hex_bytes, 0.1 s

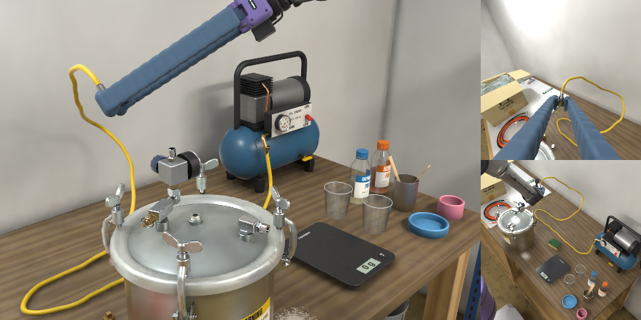R -217 239 850, -84 54 -4, 12 26 96, 21. Camera 642, 0 39 92, 100 0 0

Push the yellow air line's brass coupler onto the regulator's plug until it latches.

81A7C27918AC860794F0E
